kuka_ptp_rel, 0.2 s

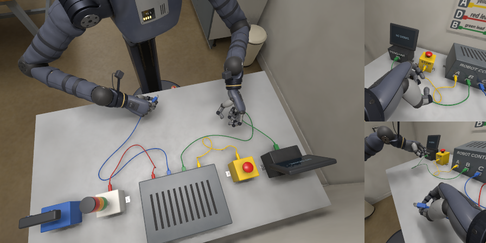R joints -26 52 -4 133 76 -45 17, 311 -146 93, -24 65 -72, 94 34 0, 2, tips 16 34 125, 16 58 126, 6 44 66, -10 41 59, -21 41 53. L joints 34 32 -47 109 23 -57 87, 575 43 133, 18 -67 -72, -97 -26 0, 14, tips 17 -27 106, 17 -68 108, 6 -44 74, -10 -40 66, -21 -40 59. Torso joints 781. Base. Camera 711 -273 826, -31 23 -92, 55 84 2

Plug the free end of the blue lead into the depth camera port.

R: PTP_REL {A1 -0.46, A2 0.20, A3 0.41, A4 -0.09, A5 0.59, A6 0.23, A7 -0.53}
R: GRIP(0.0)
L: PTP_REL {A1 0.10, A2 -0.32, A3 -0.12, A4 -0.07, A5 -0.26, A6 -0.24, A7 0.07}
L: GRIP(14.0)
SET_base({forward 0.0, left 0.0, turn_left -2.96})
